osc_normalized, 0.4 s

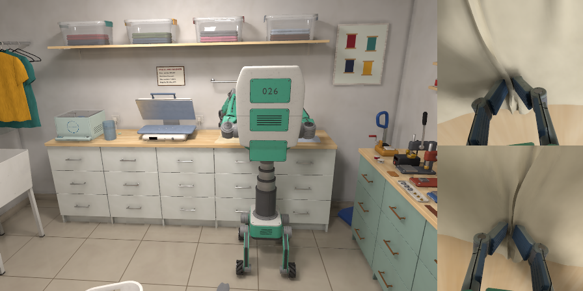R 564 25 12, 1 0 -100, 100 0 1, 11. L 566 370 12, 1 0 -100, -100 1 -1, 12. Base. Camera -2179 122 827, 94 10 -31, 10 -99 -2

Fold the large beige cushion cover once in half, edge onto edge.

[0.004, -0.002, -0.002, -0.004, 0.007, -0.001, 0.90, 0.000, 0.000, 0.000, 0.000, 0.000, 0.000, 0.90, 0.000, 0.000, 0.000]
